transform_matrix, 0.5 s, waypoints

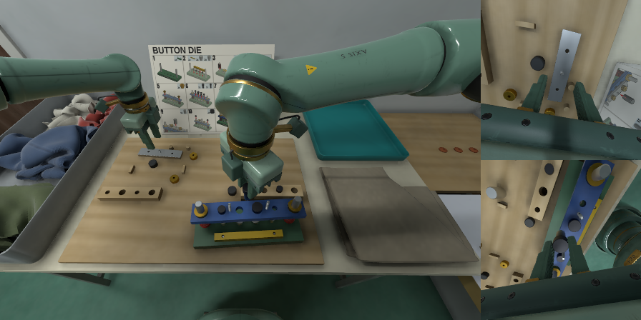R 378 -15 166, 1 0 -100, -81 -58 0, 23. L 602 273 83, 0 0 -100, 100 -9 0, 42. Base. Head 0 50. Camera 172 0 498, 64 0 -77, 0 -100 0
right matrix: 0.584 -0.812 0.007 0.378 -0.812 -0.584 -0.003 -0.015 0.006 -0.004 -1.000 0.166; gripper: 0.023
left matrix: 0.094 0.996 0.001 0.602 0.996 -0.094 0.001 0.273 0.001 0.001 -1.000 0.083; gripper: 0.042
base: 0.000 0.000 0.000
head: -0.002 0.874

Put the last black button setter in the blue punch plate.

right matrix: 0.585 -0.811 -0.005 0.358 -0.811 -0.585 0.002 0.000 -0.004 0.003 -1.000 0.160; gripper: 0.000
left matrix: 0.095 0.996 0.001 0.602 0.996 -0.095 0.001 0.273 0.001 0.001 -1.000 0.084
base: 0.000 0.000 -0.001
head: -0.003 0.874
